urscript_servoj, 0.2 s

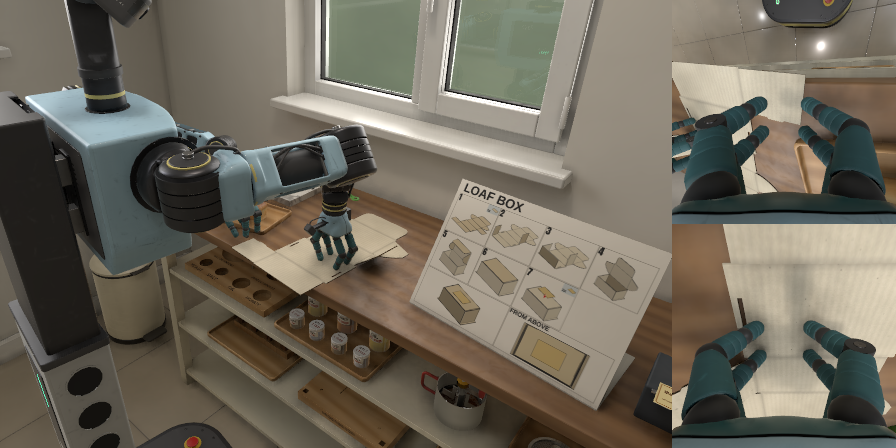R joints 92 9 -125 72 104 -58 -35, 508 -49 17, 1 0 -100, -5 100 0, 40, tips 19 -28 131, 19 28 131, -19 30 131, -19 -29 131. L joints 56 65 -81 117 82 -59 -39, 392 170 44, 2 -38 -93, -5 92 -38, 34, tips 19 25 131, 19 -25 131, -19 -25 131, -19 25 131. Torso joints 702. Base. Camera -220 -857 718, 59 65 -48, 75 -66 2
servoj([1.6054, 0.1593, -2.1835, 1.2532, 1.8164, -1.0073, -0.6097]) # right
rq_move(164) # right
set_thumb([0.019, -0.028, 0.131]) # right
set_index([0.019, 0.028, 0.131]) # right
set_middle([-0.019, 0.030, 0.131]) # right
set_ring([-0.019, -0.029, 0.131]) # right
servoj([0.9825, 1.1362, -1.4129, 2.0394, 1.4252, -1.0334, -0.6822]) # left
rq_move(177) # left
set_thumb([0.019, 0.025, 0.131]) # left
set_index([0.019, -0.025, 0.131]) # left
set_middle([-0.019, -0.025, 0.131]) # left
set_ring([-0.019, 0.025, 0.131]) # left
set_torso([0.702])
set_base([0.000, 0.000, 0.0000])

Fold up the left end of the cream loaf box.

servoj([1.5888, 0.1502, -2.1897, 1.2380, 1.8131, -1.0003, -0.6104]) # right
rq_move(151) # right
set_thumb([0.019, -0.029, 0.131]) # right
set_index([0.019, 0.033, 0.132]) # right
set_middle([-0.019, 0.030, 0.132]) # right
set_ring([-0.019, -0.028, 0.131]) # right
servoj([0.9538, 1.1086, -1.4375, 2.0006, 1.3885, -0.9945, -0.6881]) # left
rq_move(176) # left
set_index([0.019, -0.026, 0.131]) # left
set_middle([-0.019, -0.026, 0.131]) # left
set_base([0.000, 0.000, 0.0001])
